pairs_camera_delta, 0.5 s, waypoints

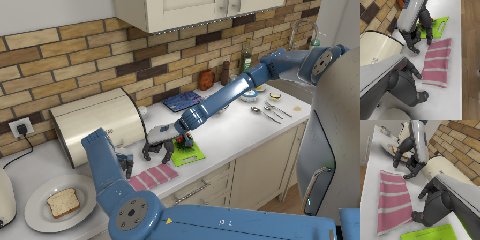R -107 176 1189, -16 80 58, -98 -18 -2, 30, tips 21 31 176, 22 102 178, 9 62 105, -14 57 94, -30 55 85. L -231 250 1088, -3 90 43, -26 41 -88, 30, tips 21 -30 176, 22 -102 178, 9 -62 105, -14 -57 94, -30 -55 84. Camera 1765, -2 -82 -58

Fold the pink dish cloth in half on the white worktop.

R: position x=+1 y=+1 z=+1 rotation rx=+0.0 ry=-0.1 rz=+0.1 thumb thumb_x=+1 thumb_y=+0 thumb_z=+1 index index_x=+0 index_y=+0 index_z=+0 middle middle_x=+0 middle_y=+0 middle_z=+0 ring ring_x=+0 ring_y=+0 ring_z=+0 little little_x=+0 little_y=+0 little_z=+0 | L: position x=-2 y=+3 z=+0 rotation rx=-0.1 ry=+0.0 rz=+0.0 grip=+1 thumb thumb_x=+0 thumb_y=+0 thumb_z=+0 index index_x=+0 index_y=+0 index_z=+0 middle middle_x=+0 middle_y=+0 middle_z=+0 ring ring_x=+0 ring_y=+0 ring_z=+0 little little_x=+0 little_y=+0 little_z=+0
